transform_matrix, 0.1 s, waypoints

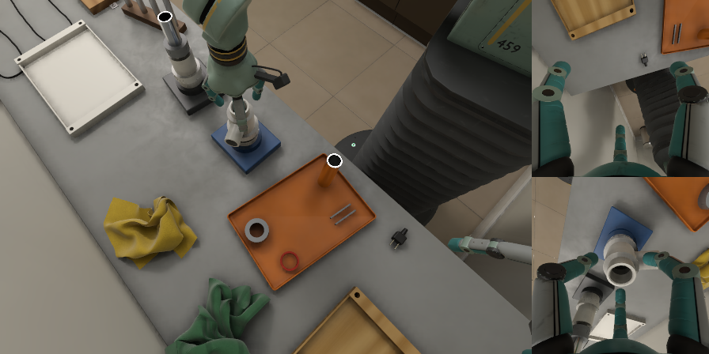R 424 -407 1013, 0 0 -100, 97 -24 0, 73, tips 0 -44 146, 39 22 147, -38 22 147. L 477 105 1121, 0 0 -100, 0 -100 0, 142, tips 0 82 147, 71 -41 147, -71 -41 147. Base. Camera 657 -151 1511, -26 -22 -94, -59 81 -3
right matrix: 0.238 0.971 0.002 0.424 0.971 -0.238 -0.002 -0.407 -0.002 0.003 -1.000 1.013; gripper: 0.073; thumb: 0.000 -0.044 0.146; index: 0.039 0.022 0.147; middle: -0.038 0.022 0.147
left matrix: 1.000 0.001 -0.002 0.477 0.001 -1.000 0.002 0.105 -0.002 -0.002 -1.000 1.121; gripper: 0.142; thumb: 0.000 0.082 0.147; index: 0.071 -0.041 0.147; middle: -0.071 -0.041 0.147
base: 0.000 0.000 0.000

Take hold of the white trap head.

right matrix: 0.245 0.970 0.001 0.425 0.970 -0.245 0.004 -0.408 0.004 0.000 -1.000 1.013; gripper: 0.062; thumb: 0.000 -0.039 0.146; index: 0.035 0.019 0.147; middle: -0.034 0.019 0.147
left matrix: 1.000 0.001 -0.001 0.477 0.001 -1.000 0.001 0.105 -0.001 -0.001 -1.000 1.121
